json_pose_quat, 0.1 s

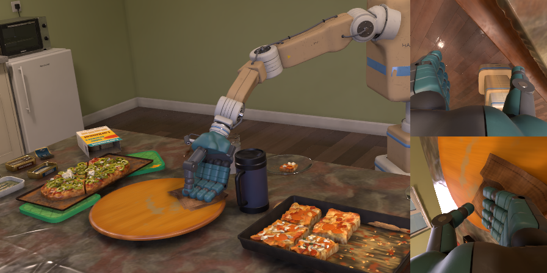R 428 -911 71, 48 -52 -71, -49 51 -71, 19, tips 0 -24 180, 43 20 183, 14 20 183, -14 20 183, -43 20 183. L 652 242 94, -2 0 -100, 0 -100 0, 156, tips 0 97 180, 43 -93 183, 14 -93 183, -14 -93 183, -43 -93 183. Camera 1952 -1021 728, -95 10 -31, 13 99 -9
{"right": {"position": [0.428, -0.911, 0.071], "rotation": [0.135, -0.342, 0.859, -0.357], "gripper": 0.019, "thumb": [0.000, -0.024, 0.180], "index": [0.043, 0.020, 0.183], "middle": [0.014, 0.020, 0.183], "ring": [-0.014, 0.020, 0.183], "little": [-0.043, 0.020, 0.183]}, "left": {"position": [0.652, 0.242, 0.094], "rotation": [0.001, -1.000, 0.000, 0.010], "gripper": 0.156, "thumb": [0.000, 0.097, 0.180], "index": [0.043, -0.093, 0.183], "middle": [0.014, -0.093, 0.183], "ring": [-0.014, -0.093, 0.183], "little": [-0.043, -0.093, 0.183]}}

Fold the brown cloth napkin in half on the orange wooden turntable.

{"right": {"position": [0.427, -0.917, 0.068], "rotation": [0.131, -0.343, 0.859, -0.357], "gripper": 0.023, "thumb": [0.000, -0.025, 0.181], "index": [0.043, 0.022, 0.184], "middle": [0.014, 0.022, 0.184], "ring": [-0.014, 0.027, 0.185], "little": [-0.043, 0.028, 0.185]}, "left": {"position": [0.652, 0.241, 0.094]}}
